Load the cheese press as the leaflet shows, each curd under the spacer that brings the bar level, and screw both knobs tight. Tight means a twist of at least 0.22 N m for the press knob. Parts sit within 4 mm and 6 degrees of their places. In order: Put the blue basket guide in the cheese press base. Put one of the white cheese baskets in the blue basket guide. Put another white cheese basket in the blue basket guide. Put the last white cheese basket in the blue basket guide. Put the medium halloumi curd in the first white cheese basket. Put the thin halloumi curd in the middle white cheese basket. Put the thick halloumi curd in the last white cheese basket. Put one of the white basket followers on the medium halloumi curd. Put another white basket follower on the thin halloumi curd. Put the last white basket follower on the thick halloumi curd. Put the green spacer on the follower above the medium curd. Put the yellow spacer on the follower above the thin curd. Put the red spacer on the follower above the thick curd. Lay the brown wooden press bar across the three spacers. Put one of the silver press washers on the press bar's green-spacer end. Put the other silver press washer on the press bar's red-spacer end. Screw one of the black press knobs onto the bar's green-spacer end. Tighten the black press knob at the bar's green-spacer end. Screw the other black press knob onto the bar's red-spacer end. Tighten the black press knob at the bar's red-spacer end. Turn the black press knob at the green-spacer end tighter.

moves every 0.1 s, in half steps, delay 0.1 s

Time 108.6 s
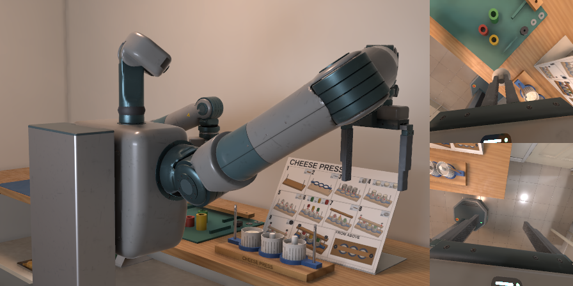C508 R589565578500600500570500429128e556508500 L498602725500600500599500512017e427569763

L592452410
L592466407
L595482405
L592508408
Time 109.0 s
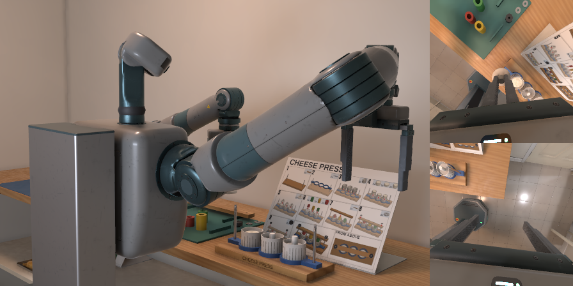C508 R589565578500600500570500429128e556508500 L514595710500600500599500512017e450563758

L584540417
L567570432
L546590452
L526592473
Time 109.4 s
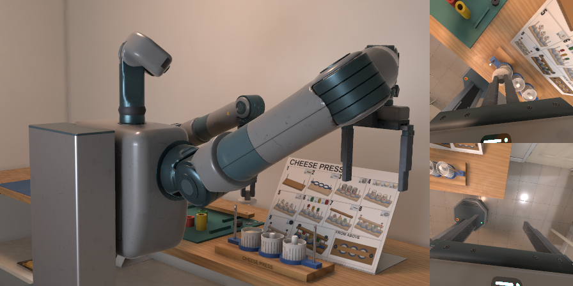C508 R589565578500600500570500429128e556508500 L527602697500600500599500512017e467564749

L511580488
L501558496
L498534500
L498518500
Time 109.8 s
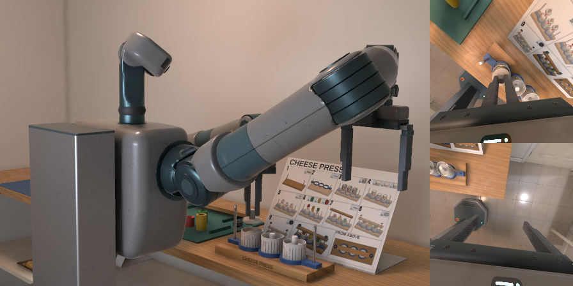C508 R589565578500600500570500429128e556508500 L530614694500600500599500512017e469573747

hold
L498502500
L496500499
hold
hold
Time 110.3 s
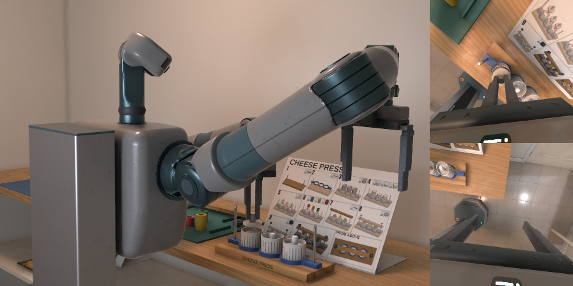C508 R589565578500600500570500429128e556508500 L530616694501600500599499512017e469575747

hold
L496504499
L496518499
L496530499
L496536499
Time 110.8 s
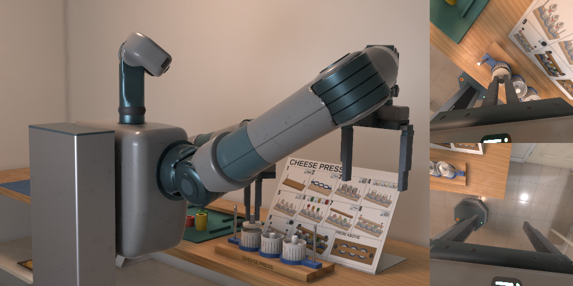C508 R589565578500600500570500429128e556508500 L530618694501600500599499512017e469575747

L496530499
hold
L498506500
hold
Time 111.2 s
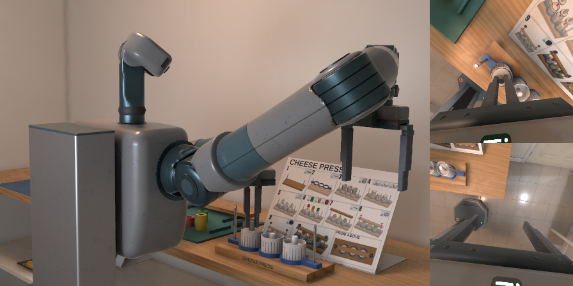C508 R589565578500600500570500429128e556508500 L530622694501600500599499512017e468579747

hold
hold
L496498499500500500515
L496498499500500500509
hold
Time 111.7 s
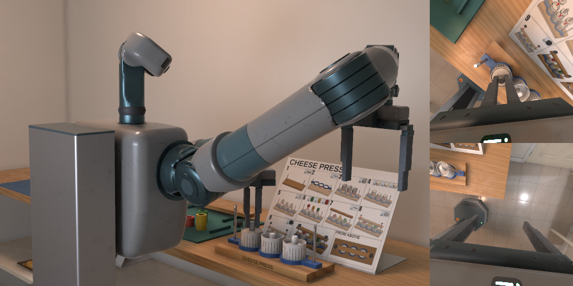C508 R589565578500600500570500429128e556508500 L530622694501600500599499512031e468579747

hold
L498488502
L498466502
L494438509500500500505
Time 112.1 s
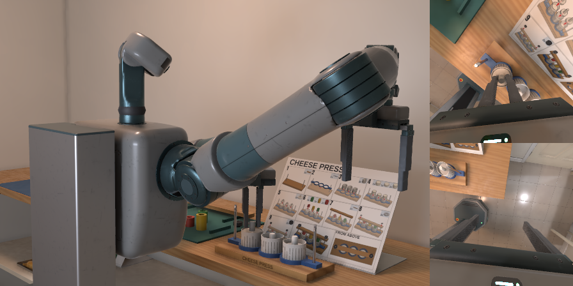C508 R589565578500600500570500429128e556508500 L530622694500600500599500512026e468579747

L485412525
L473404552500500500507
L459414580
L446436603500500500507
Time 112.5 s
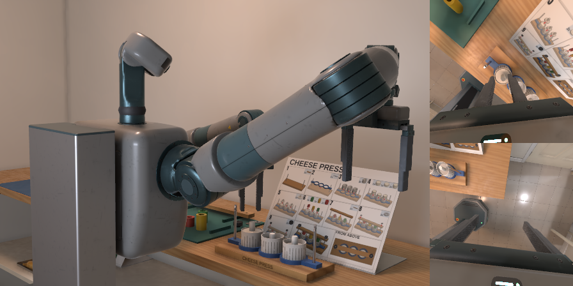C508 R589565578500600500570500429128e556508500 L528609699501600500599499512038e467571749

L439460618
L438480624500500500507
L438494626
L438504626500500500505
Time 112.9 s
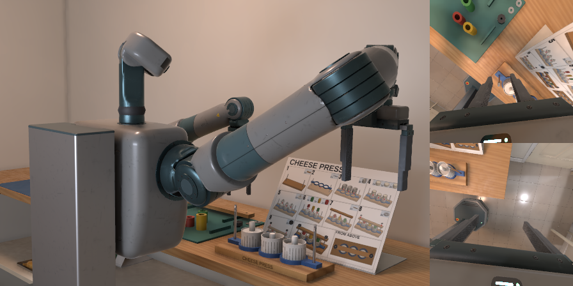C508 R589565578500600500570500429128e556508500 L519602718501600499599499512052e452567757

L435514628
L435522628
L436528626
L438532626
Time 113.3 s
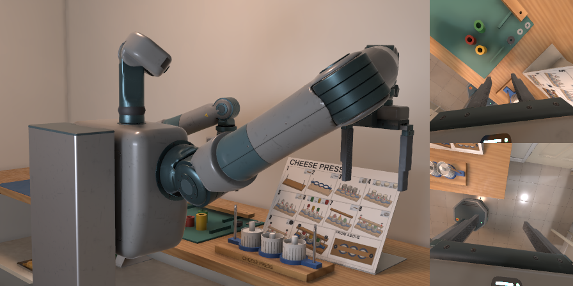C508 R589565578500600500570500429128e556508499 L509605739501600499599499512057e435568762

L438536624
L438540622
L439544620
L442548617
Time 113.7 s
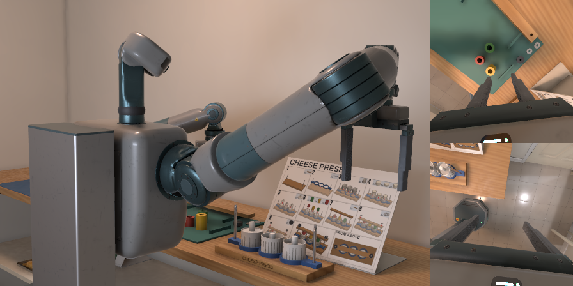C508 R589565578500600500570500429128e556508499 L500611759501600499599499512057e420570764

L446554607
L456556587
L470556557
L481546531
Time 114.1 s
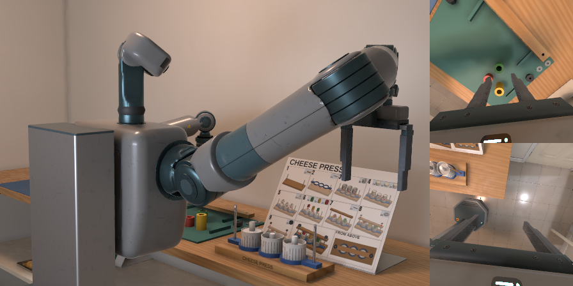C508 R589565578500600500570500429128e556508499 L492620776501600499599500512057e411573764

L491530513
L495516503
L498506500502500500500
hold
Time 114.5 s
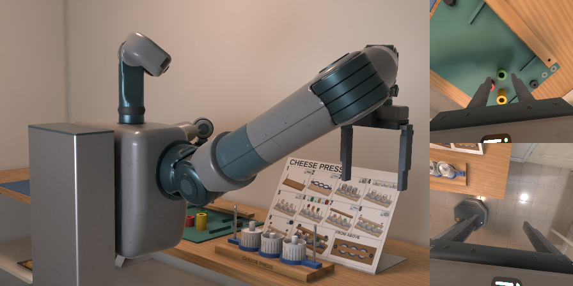C508 R589565578500600500570500429128e556508500 L490625779501600499599499512057e408575764

hold
hold
L498500500
L500514500
L500530500500498500500
